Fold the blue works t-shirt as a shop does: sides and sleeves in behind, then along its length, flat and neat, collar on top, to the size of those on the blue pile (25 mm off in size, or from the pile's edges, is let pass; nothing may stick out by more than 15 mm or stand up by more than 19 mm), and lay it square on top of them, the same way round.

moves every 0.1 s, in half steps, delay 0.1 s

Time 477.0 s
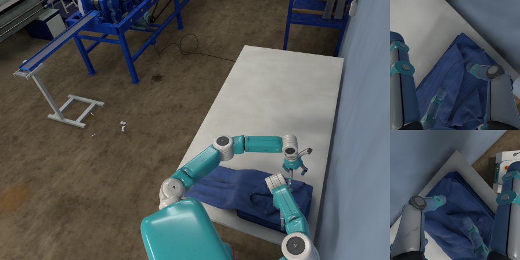C548 R568804401531595493413532538042t500472623i593500611m500528623r404500609e554739333 L588810454525597497586477455047t500532624i592500612m500471624r407500612e502761458

R535536495500500504500 L533518494499494493500t500498499i504500496m500502499r497500497
R535538495500500504500 L533518494499494493500t500493498i503500497m500506498r497500498
R534538497502500505500 L533518494498494495500t500490498i501500499m500510497r499500500
R534536497502498505500 L533518494500496496500t500489497i498500502m500513495r503500502
R521524496500498504500 L522510494t500502502i502500498m500493502r497500498
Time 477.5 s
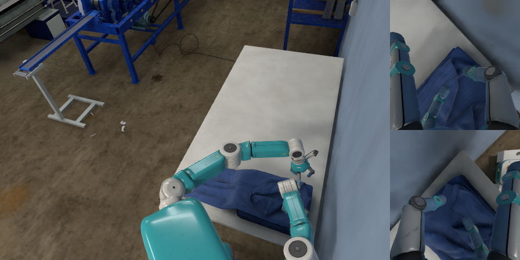C548 R578815401527596494412527538042t500472623i593500611m500528623r404500609e557749333 L598816453529596496587472460029t500524621i591500613m500482620r407500611e509764450

L506500496501498498500i504500497r497500497
R497496501 Li505500496r493500494
Li504500496
L498498499r497500497
R501502498 L500502500r498500498
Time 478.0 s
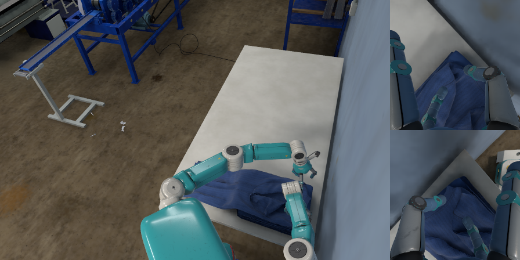C548 R580818400525597494411526537042t500472623i593500611m500528623r404500609e557752333 L599818452530595497588471461041t500528623i595500610m500473623r405500609e511764446

R498506499 L498506499i503500497
R498508499501500503500 L498506499497500501500i503500497r498500498
R499508497 L498506499r497500497
R499508497501502503500 L499506497
R499508497 L499508497
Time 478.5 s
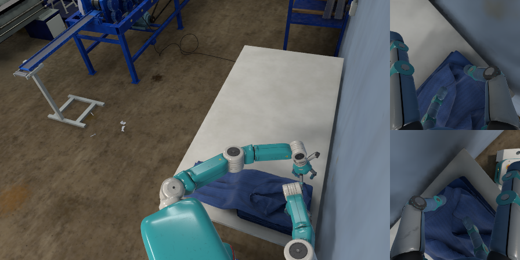C548 R580820400524597494411524538042t500472623i593500611m500528623r404500609e557753333 L600820453530595496588471462042t500528623i593500612m500473623r406500610e512765445

R498508499 L498508499
R498508499499500502500 L498508499
R498508499501500503500 L500508500499500502500
R499508497501500503500 L498508499
R501508498 L498506499
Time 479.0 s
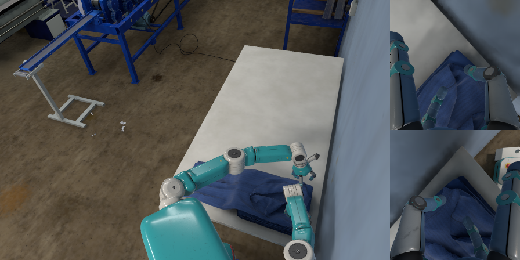C548 R580823400522597494410522538042t500472623i593500611m500528623r404500609e557755333 L600823453529596496588472462042t500528623i593500612m500473623r406500610e513767444

R498508499499500502500 L497508501
R498508499 L498508499498502499500
R499510497501500503500 L498508499
R499510497 L498508499499500502500
R499508497501500503500 L498508499
